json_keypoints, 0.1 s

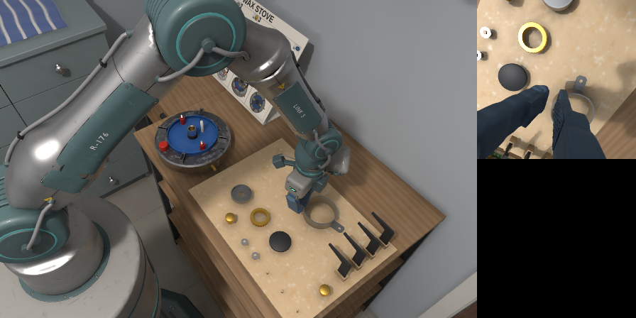R 524 -203 90, -1 1 -100, 99 11 -1, 13. Camera 70 -460 893, 43 45 -78, 72 -69 -1
{"arm": {"points": [524.4, -204.4, 209.6, 507.4, -205.2, 89.7, 540.0, -201.6, 89.5]}}

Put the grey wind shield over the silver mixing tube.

{"arm": {"points": [530.1, -220.7, 197.1, 513.6, -221.9, 77.1, 546.3, -218.9, 77.1]}}
